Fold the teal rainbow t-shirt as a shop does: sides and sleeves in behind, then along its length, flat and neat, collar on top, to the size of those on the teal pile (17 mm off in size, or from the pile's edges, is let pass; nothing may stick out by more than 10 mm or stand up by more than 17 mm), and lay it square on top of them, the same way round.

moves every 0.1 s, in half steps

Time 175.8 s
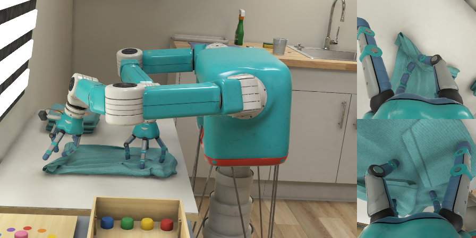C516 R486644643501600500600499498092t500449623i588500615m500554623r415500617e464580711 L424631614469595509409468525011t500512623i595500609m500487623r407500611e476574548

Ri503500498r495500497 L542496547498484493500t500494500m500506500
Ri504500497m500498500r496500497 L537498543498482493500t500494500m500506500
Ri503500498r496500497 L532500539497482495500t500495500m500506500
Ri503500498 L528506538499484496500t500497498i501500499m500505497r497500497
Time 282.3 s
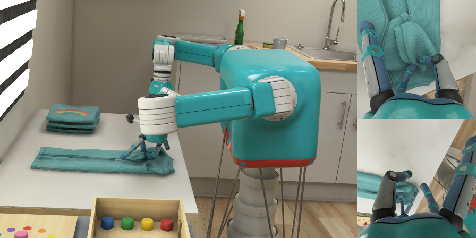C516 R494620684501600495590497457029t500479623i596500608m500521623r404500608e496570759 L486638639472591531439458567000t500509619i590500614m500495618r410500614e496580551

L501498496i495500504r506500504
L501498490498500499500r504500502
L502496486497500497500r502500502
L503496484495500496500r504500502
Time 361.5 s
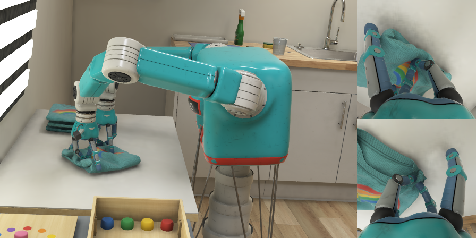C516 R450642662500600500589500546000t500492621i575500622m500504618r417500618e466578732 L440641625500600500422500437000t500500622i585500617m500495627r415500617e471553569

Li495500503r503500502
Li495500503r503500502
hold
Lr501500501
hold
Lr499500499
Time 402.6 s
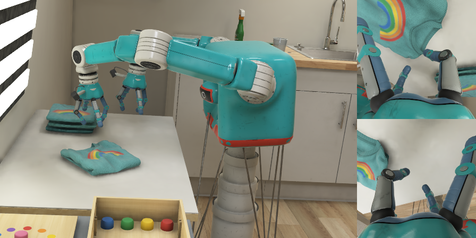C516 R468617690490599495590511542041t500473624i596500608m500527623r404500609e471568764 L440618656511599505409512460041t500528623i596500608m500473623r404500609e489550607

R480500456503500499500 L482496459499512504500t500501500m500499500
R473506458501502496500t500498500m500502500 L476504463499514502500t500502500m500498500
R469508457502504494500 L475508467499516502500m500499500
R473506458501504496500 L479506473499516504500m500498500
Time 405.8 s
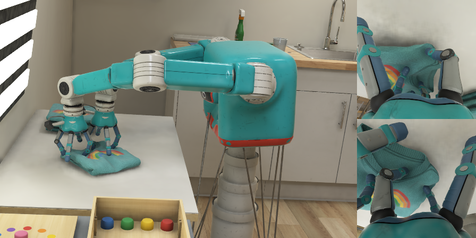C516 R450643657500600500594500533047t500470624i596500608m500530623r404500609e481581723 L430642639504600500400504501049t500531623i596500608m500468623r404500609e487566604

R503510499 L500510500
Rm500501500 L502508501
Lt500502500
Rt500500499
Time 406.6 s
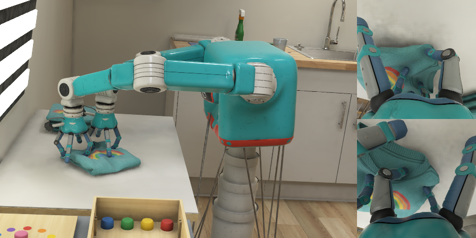C516 R451644657500600500594500533047t500470623i596500608m500529622r404500609e481582722 L429642639504600500400504501049t500531622i596500608m500468623r404500609e487567604

R499504497499500502500t500513496i497500503m500481494r504500503 Lt500483494i496500503m500526490r504500503
R499504497499500504500t500523490i495500504m500469484r505500504 L504506499501500498500t500473487i494500505m500537479r505500504
R499502497t500527486i495500504m500464477r505500504 L506502500499500496500t500475486i495500504m500534478r505500504
R500498500498500506500t500521488i495500504m500474482r505500504 Lt500484492i495500504m500522487r505500504
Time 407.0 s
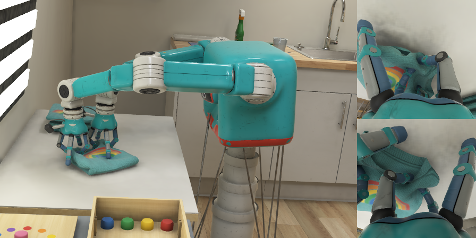C516 R450645657499600499594501533007t500486617i592500612m500506613r408500612e481582722 L430643639506600500400506501004t500511615i591500613m500493612r409500613e487568604

R502496501498500506500t500516492i495500504m500483491r505500504 L503494499501500498500t500490496i495500504m500514494r505500504
R500498500498500506500t500517491i495500504m500482489r506500504e494490505 L503496499501500498500t500486493i494500504m500518490r506500504
R499498497498500506500t500519489i494500504m500480487r506500504e496492505 L503498499499500496500t500485493i494500504m500517491r506500504
R500498500498500508500t500522487i494500504m500478484r506500504 L504498499499500496500t500487495m500514494r505500503
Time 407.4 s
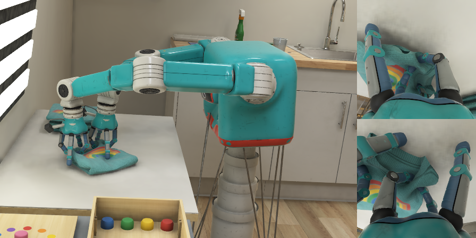C516 R450644656494600498594506533006t500486620i587500616m500505615r413500616e480581724 L430643639508600500400508501003t500511619i585500617m500494616r415500617e487568605

R500500500498500508500t500521488i494500503m500480487r506500503 L504500501499500496500t500490497i496500503m500510497r505500503
R500500500498500508500t500522487i494500503m500479486r506500503 L504500499499500496500
R500500500498500508500t500521488i495500503m500480487r506500503 L504502499500500494500t500492497i499500501m500508498r503500502
R498500499498500506500t500519489i495500503m500482489r505500503 Lt500494498i502500499m500505499
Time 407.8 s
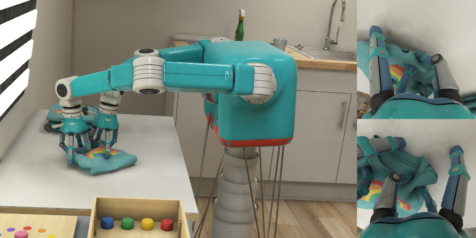C516 R450644656488599495593513533005t500487622i580500620m500505617r417500618e478581726 L431642639511599500401511501004t500510621i582500620m500493619r420500620e486569606

Rt500517490m500484491 Lt500497499m500503500r501500500
Rt500514492i498500501m500487493r505500503 Lt500498499i503500498m500501500r498500499
Rt500516490m500484490r505500503 Lt500496498i505500497m500504498r496500498
Rt500525482i501500499m500474478r504500502 Lt500487492i505500496m500517489r497500498
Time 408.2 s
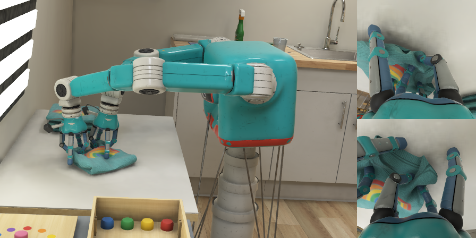C516 R449644656487599495593514533006t500487622i576500622m500506619r420500619e478581727 L431642639512599500401512501005t500510622i585500618m500492620r418500619e486569607

Rt500527480m500471475r504500502 Lt500478484i504500497m500528477r496500497
Ri499500500m500472475 Lt500475480i499500500m500532471r498500498
Rr504500502 Li495500503r502500501
Rm500472475 Li494500504r505500503
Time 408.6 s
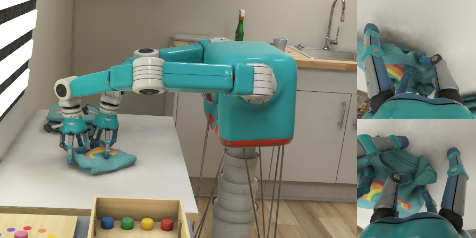C516 R449644656487599495593514533005t500487622i576500621m500505618r420500620e478581727 L431642639512599500401512501002t500509621i586500616m500494619r416500617e486569607

Li494500503r506500503
Li495500502
Li497500502r503500501
Li496500502r503500501
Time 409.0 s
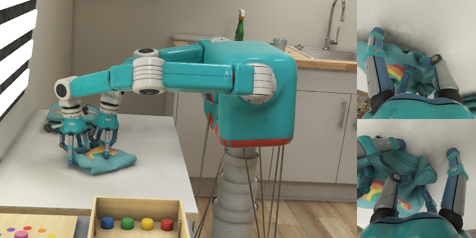C516 R449644656487599495593514533004t500487622i576500622m500505618r420500620e478581727 L431642639512599500401512501002t500509621i579500620m500494619r422500621e486569607

L504502501
R501496503501500503500 L504496501499500502500i498500501
R501488503501502504500 L502490501500500506500i498500500
R499482502500502506500r504500502 L502482501501500509500i499500500
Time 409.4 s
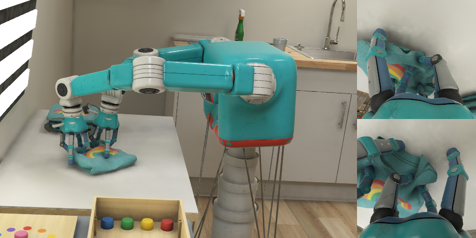C516 R449643656486599495593515533004t500487622i576500622m500505618r421500620e478580727 L431642639510600500400510501002t500509621i576500622m500494619r424500621e487567605

R499474502498500508500 L501476503501500511500
R501472503497500510500t500526480 L499474502500500513500m500530472
R501472503497500510500 L501474504500500513500
R499474502498500506500 L501476503501500511500
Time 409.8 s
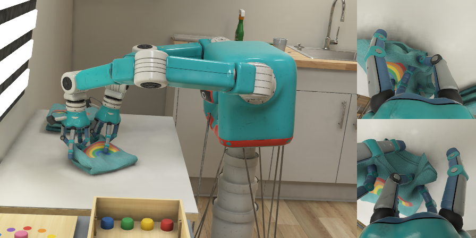C516 R449638656479598493592522532004t500487622i576500622m500505618r424500622e476577730 L431637640501600500400501501002t500509621i575500622m500494619r424500621e488562601

R499478502499500504500 L501480503500500508500
R501488503499500504500 L502486501500500506500
R502494501 L502494501
hold
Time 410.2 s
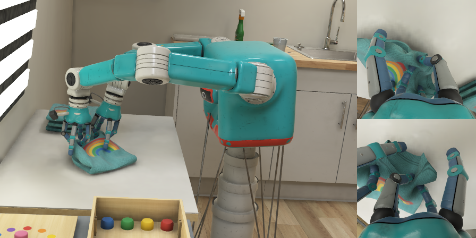C516 R449635657477597492592524532004t500487622i576500622m500505618r424500622e476576731 L431634640496600500400496501002t500509621i575500622m500494619r424500621e489560599

hold
hold
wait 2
R504498501
hold
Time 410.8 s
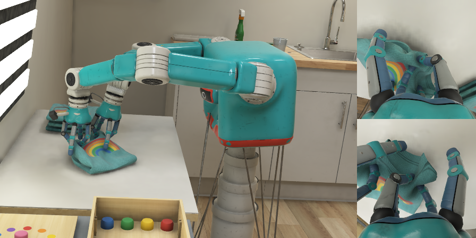C516 R449635657477597492592524532004t500487622i576500622m500505618r424500622e476576731 L431634640496600500400496501002t500509621i575500622m500494619r424500621e489560599

hold
hold
R494496505499502502500 L494498505499502504500
R488496511498504506500 L486498510500504506500
R485498514498504508500 L483496516501506509500
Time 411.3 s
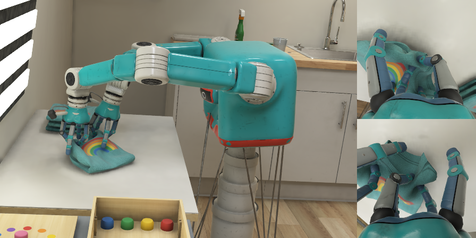C516 R447635658474596492591527530004t500487622i576500622m500505618r424500622e475576732 L428635641493600501400493503002t500509621i575500622m500494619r424500621e489560600

R486500512498504508500 L480498517501506511500
R483498514497506510500 L478498518500506513500
R482498517497506510500 L475498519500506515500
R480496517497506510500 L474496521502506515500
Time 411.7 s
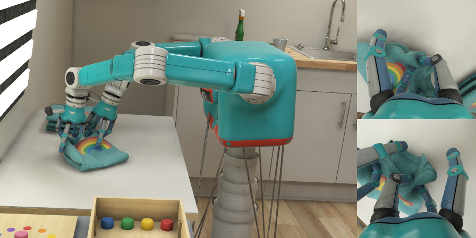C516 R442636661467594491590534526004t500487622i576500622m500505618r424500622e474576736 L423635646484599502402484507002t500509621i575500622m500494619r424500621e488561603

R478496516496508511500 L474496523502508515500m500530473
R480498517496508511500 L474496523501508517500
R480498517496508513500 L471498525501508517500
R480496517498510514500 L471498525502512515500
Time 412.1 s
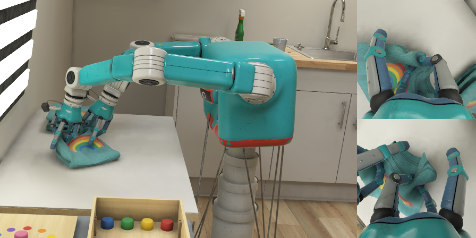C516 R438636665460591491589541520004t500487622i576500622m500505618r424500622e473576740 L417635650474596504404474512002t500510621i575500622m500494619r424500621e487562607

R481496515498514514500 L473498527503518516500
R483496514497518516500 L473496527503520516500
R483496514499520516500 L473496525503520516500
R484496512499520516500t500527479 L477496526503520516500
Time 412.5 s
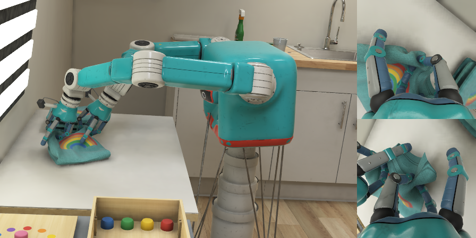C516 R433636668448585496585553507004t500487622i576500622m500504618r424500622e473576740 L410634657463592511412461526002t500510621i575500622m500495619r424500621e486565609

R484496512500520515500 L477496526506520514500
R486494512500520515500 L479496527504520514500
R490494512498518514500 L483496528503518511500
R492494512498518512500 L485494529503518509500
